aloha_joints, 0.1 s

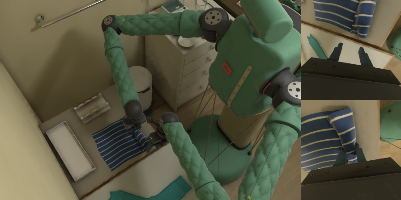R joints 69 50 -90 124 -110 84 -12, 593 -162 814, 0 0 -100, -100 4 0, 28. L joints 84 30 -104 129 51 -85 14, 586 -4 869, 40 0 -92, -92 0 -40, 50. Torso joints 672. Base. Camera 908 455 2224, -29 -44 -85, -84 55 0
[1.463, 0.530, -1.820, 2.257, 0.889, -1.491, 0.248, 0.46, 1.211, 0.869, -1.573, 2.164, -1.926, 1.470, -0.214, 0.25, 0.672, 0.000, 0.000, 0.000]

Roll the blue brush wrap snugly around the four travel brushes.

[1.465, 0.549, -1.797, 2.214, 0.995, -1.455, 0.178, 0.43, 1.211, 0.869, -1.573, 2.164, -1.926, 1.470, -0.214, 0.23, 0.672, 0.000, 0.000, 0.000]
